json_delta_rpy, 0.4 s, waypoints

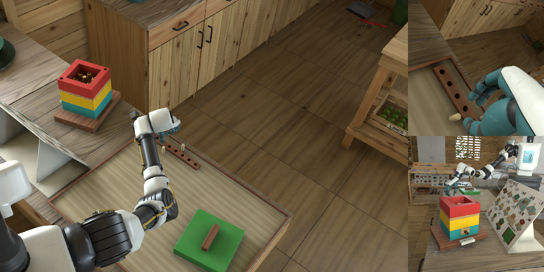R 531 -576 105, 0 0 -100, 77 -63 0, 26, tips 15 27 124, 23 68 125, 6 68 125, -10 40 66, -21 39 59. Base. Camera -464 -84 1288, 57 -39 -72, -47 -88 10

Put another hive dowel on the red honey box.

{"arm": {"position": {"x": -1.3, "y": 0.6, "z": -16.1}, "rotation": {"roll": -0.1, "pitch": 0.1, "yaw": 0.3}, "grip": 0.29, "thumb": {"thumb_x": -0.2, "thumb_y": -2.0, "thumb_z": 0.3}, "index": {"index_x": -0.1, "index_y": 0.6, "index_z": 0.0}, "middle": {"middle_x": 0.0, "middle_y": 0.9, "middle_z": 0.3}, "ring": {"ring_x": 0.1, "ring_y": -0.1, "ring_z": -0.5}, "little": {"little_x": -0.6, "little_y": 0.6, "little_z": -1.4}}, "base": {"forward": 0.2, "left": 0.1, "turn_left": 0.0}}
